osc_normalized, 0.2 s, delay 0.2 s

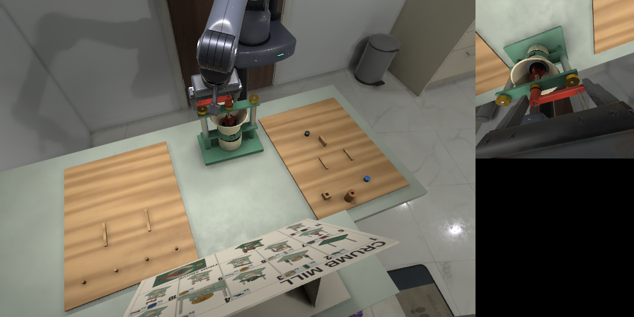R 496 -309 1069, -38 4 -92, -10 -100 0, 105. Base. Camera 1036 -458 1582, -53 22 -82, 37 93 0

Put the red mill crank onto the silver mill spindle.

[-0.003, -0.001, -0.005, 0.000, 0.000, 0.000, -0.64, 0.000, 0.000, 0.000]
